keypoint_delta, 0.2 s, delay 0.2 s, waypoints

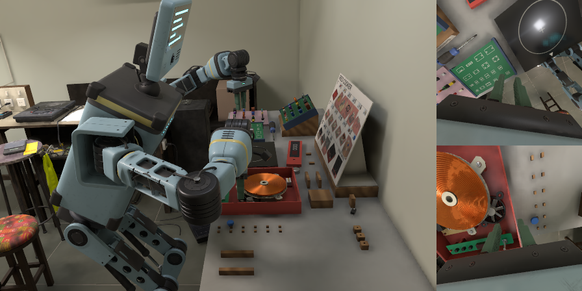R 29 592 994, -1 100 -1, -8 -1 -100, 35. L 65 476 1530, 0 100 0, -76 0 -64, 21. Base. Camera 673, -3 39 92, 100 7 0

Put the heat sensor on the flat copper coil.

R461509438500501499500501499 L500500499500500502500500502 B500500500
